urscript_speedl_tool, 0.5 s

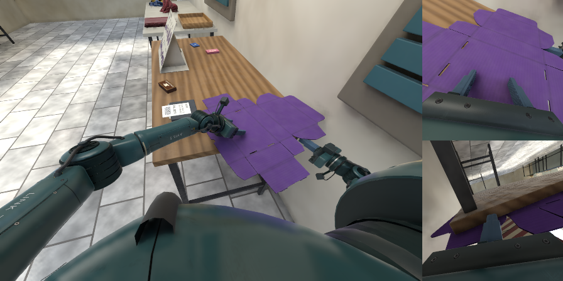R 387 488 430, -52 6 85, -86 -7 -51, 0. L 107 456 477, 66 58 48, 59 0 -81, 70. Base. Head -14 49. Camera 1254, 0 75 66, 100 0 0

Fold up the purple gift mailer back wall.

speedl(in_tool([-0.144, 0.044, 0.022, 0.11, 0.22, -0.08]), a=5) # right
rq_move(255) # right
speedl(in_tool([0.000, 0.000, 0.000, 0.00, 0.00, 0.00]), a=5) # left
rq_move(92) # left
set_base([0.000, 0.000, 0.000])
set_head([0.00, 0.00])
